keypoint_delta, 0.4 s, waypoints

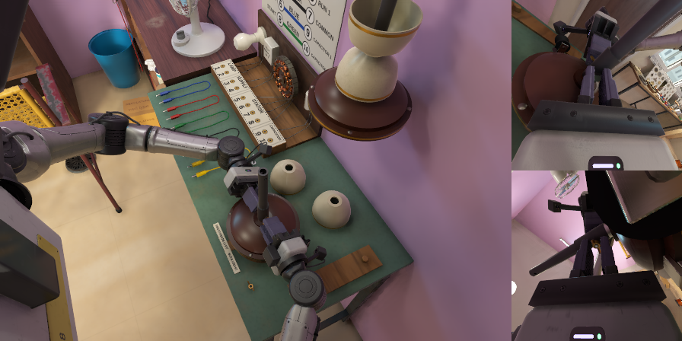R 21 756 357, -43 8 90, -29 93 -22, 16. L -7 759 418, 43 0 -90, -77 -52 -37, 12. Base. Camera 866, -1 83 56, 100 2 0

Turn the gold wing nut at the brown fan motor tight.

R500501504518515507482481493 L499500500508512503494487497 B499500500
